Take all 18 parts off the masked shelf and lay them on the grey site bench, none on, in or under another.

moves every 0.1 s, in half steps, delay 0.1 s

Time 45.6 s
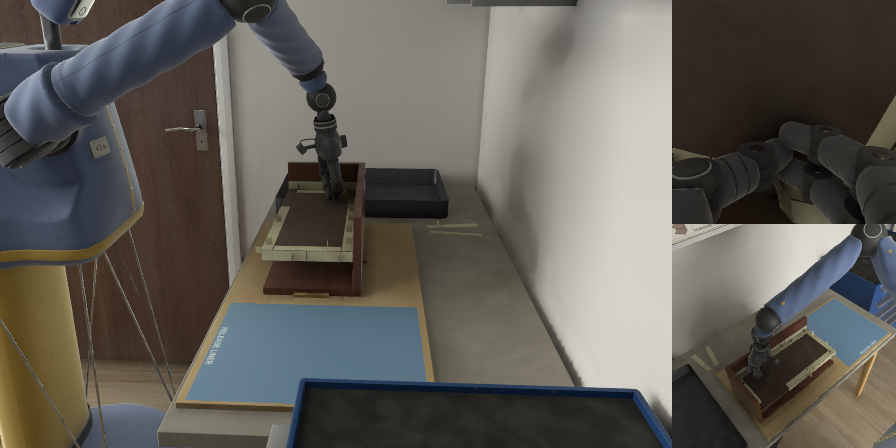C520 R500630653513599508479495598000t500495675i515506676m485505678e458499552

R470494516
R469494515
R461488515
R460480516
R463462514
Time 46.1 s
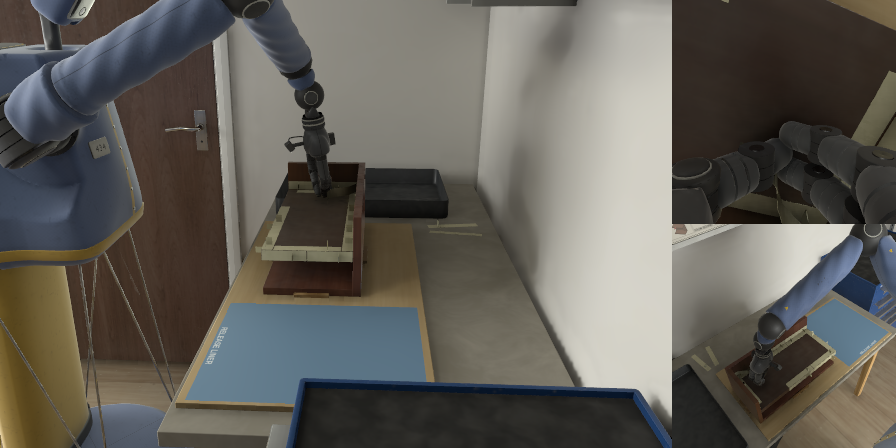C520 R491628657513599508479495598000t500495675i515506676m485505678e457497553

R470450509e481470501
R481452504t500509496i500495498m500490496
R489464505t500508497i500496499m500491496
R495482503
R500494503
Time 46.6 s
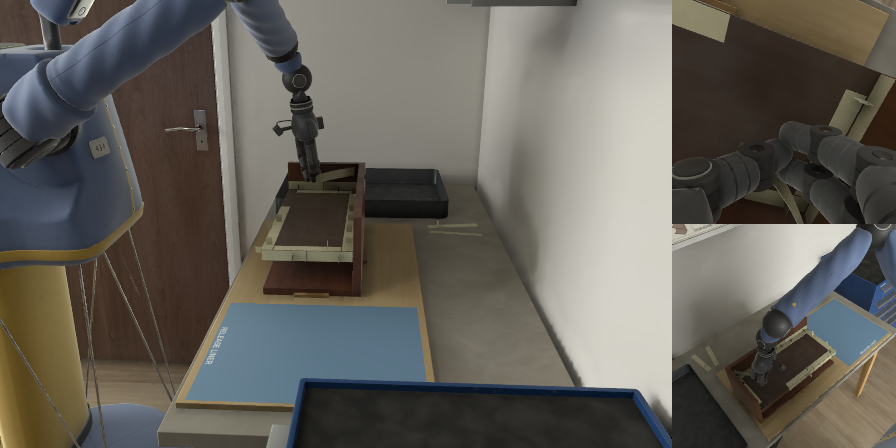C520 R486619658513599508479494598000t500495676i515506676m485505678e453491553

Ri500496498
hold
hold
hold
R497498502
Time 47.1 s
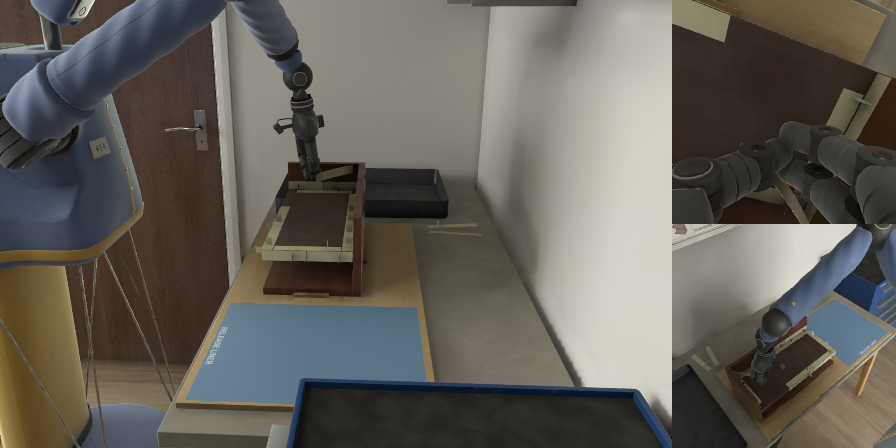C520 R486618658513599508479494598000t500495676i515506676m485505678e453491553

hold
R497498502
hold
hold
R504488502t500506497m500492496
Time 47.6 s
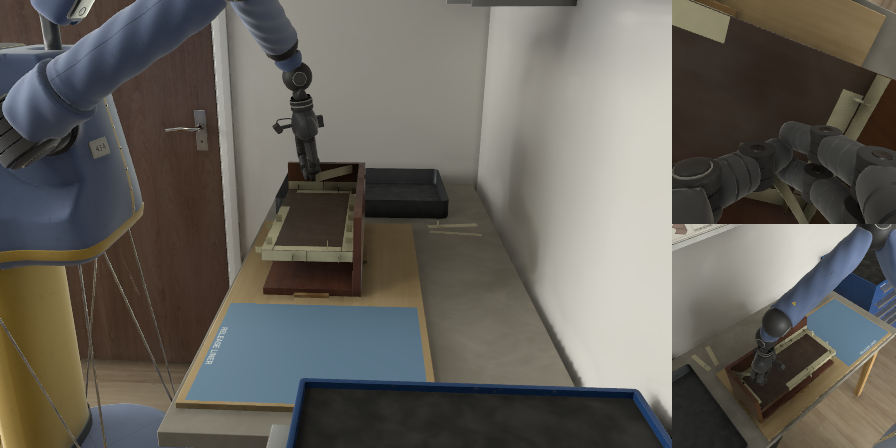C520 R486618658513599508479494598000t500495676i515506676m485505678e453491553

R514476502500502500500t500505498i500498499m500493497
R533460502503508500500t500503498i500499499m500494497
R553450502508514501500t500503499i500499500e496496483
R574448502511522502500t500502499i500499500m500495498e501504477
R589454501515526504500e508518477
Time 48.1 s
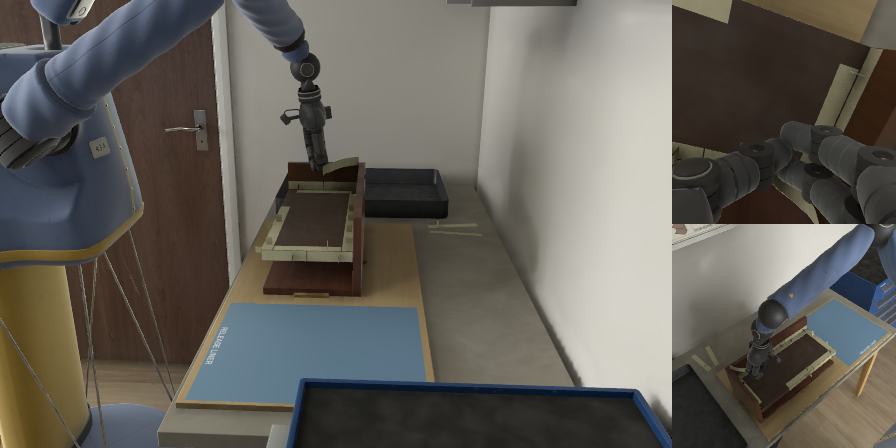C520 R493611658512599510484492598000t500495676i515506676m485505678e452489551

R602466502518530505500t500502499i500499500e517532479
R606478504518532505500e523542484
R607488506518532505500t500503498e529550489
R608496505519532506500t500504498i500498499m500494497e533556494
R608508505519534506500t500505498e535562498
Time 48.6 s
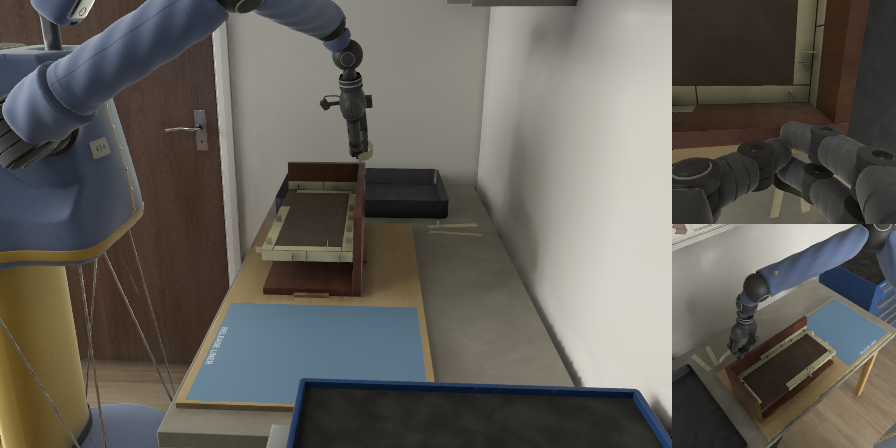C520 R523603659511597523515475596000t500494676i515506677m485505678e457499546

R607516503519534506500i500497499m500493497e535566505
R606522504518532509500t500506497m500492496e536570509
R604528506518530509500e536576514
R601536505518530509500e535580519
R598544505518532509500e533582523
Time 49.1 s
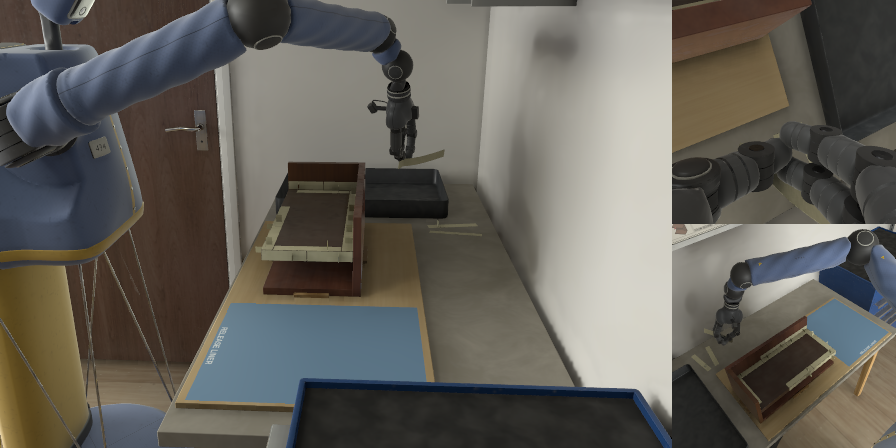C520 R552609659511593536545464581000t500495676i515506677m485505678e466517550

R596550504518532512500
R588556504518530512500
R581566504517526510500
R571568504513522508500
R554568504508514504500
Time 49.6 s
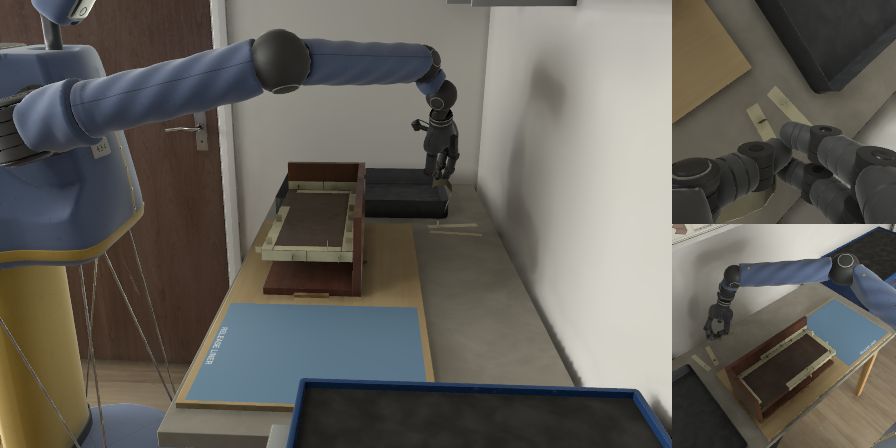C520 R577624660510588547569460560000t500495676i515506677m485505678e474539560

R537568504506510501500
R512566504
R493566505e506544498
R478560503t500504498i500498499m500494497
R466558504t500503499i500499499
